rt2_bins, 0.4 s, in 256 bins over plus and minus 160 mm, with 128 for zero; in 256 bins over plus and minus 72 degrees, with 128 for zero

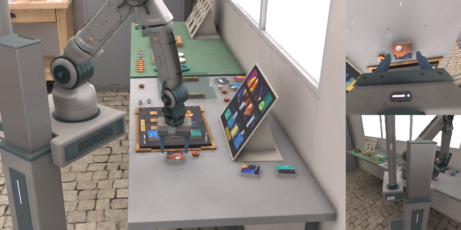R 215 -309 41, 16 12 -98, -59 81 0, 70. Base. Camera -943 -1161 822, 73 54 -41, 60 -80 0

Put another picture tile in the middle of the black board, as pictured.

0 129 127 112 128 128 126 92 128 128 128
